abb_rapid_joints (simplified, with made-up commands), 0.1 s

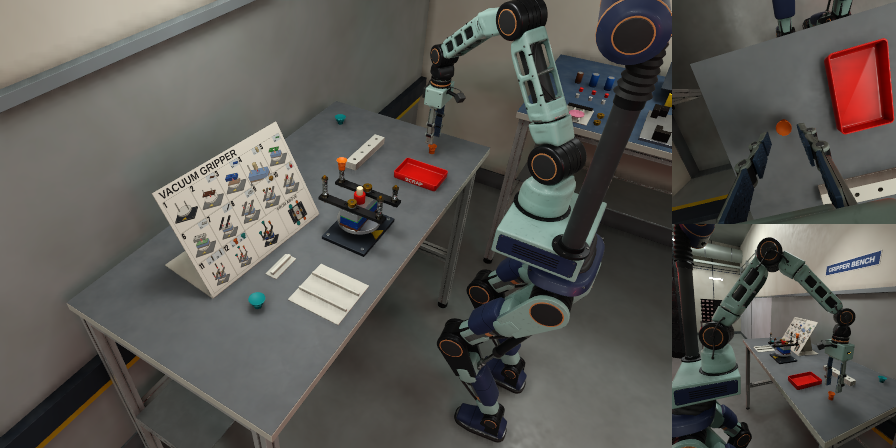R joints 20 28 -11 103 7 50 -34, 456 -232 923, 0 0 -100, 0 100 0, 48. Torso joints 330. Base. Camera -103 1245 1857, 41 -63 -65, -84 -54 0
MoveAbsJ [20.1,28.3,-10.8,102.9,6.7,49.5,-34.3], v10, fine, tool0;
g_MoveTo 47.8;
Set_torso [330.0];
Set_base [0.0,0.0,0.0];

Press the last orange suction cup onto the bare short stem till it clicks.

MoveAbsJ [19.9,28.4,-10.8,102.9,6.6,49.3,-34.0], v20, fine, tool0;
Set_base [0.1,0.0,0.0];
